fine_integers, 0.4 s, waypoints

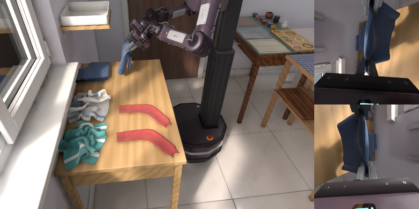R 484 -63 956, 74 18 -65, 66 1 75, 9. L 483 68 954, 74 -16 -65, -66 0 -75, 9. Base. Camera 447 1342 1577, -8 -77 -64, -99 10 0
48380,-6324,95567,16756,18436,9478,854,48297,6800,95427,-16993,18242,-9390,857,0,0,0

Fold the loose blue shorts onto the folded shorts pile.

52279,-6344,95947,14921,16852,11059,498,52146,7010,95966,-15142,16603,-10905,578,1,15,1
